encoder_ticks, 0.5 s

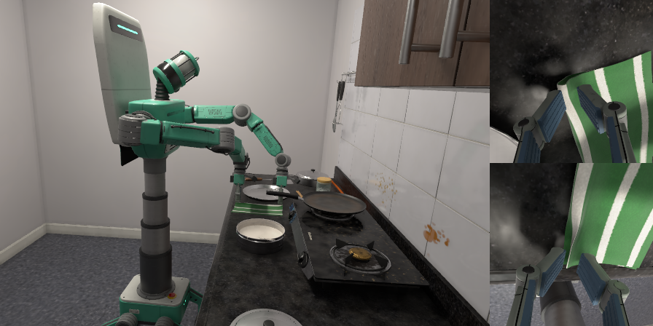R joints 84 -23 61 63 -84 -80 86, 403 122 27, 0 -28 -96, 0 -96 28, 16. L joints 99 5 30 61 -22 -41 15, 624 123 32, -1 -27 -96, -4 -96 27, 16. Torso joints 426. Base. Camera 535 -1476 612, -6 97 -23, 100 8 5
3008,1784,2745,2760,1097,1136,3027,16,3169,2101,2387,2742,1792,1582,2222,16,426,0,0,2048

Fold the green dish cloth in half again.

3098,1915,2798,2997,1089,1169,3113,16,3232,2114,2406,2807,1735,1537,2079,35,425,0,0,2048
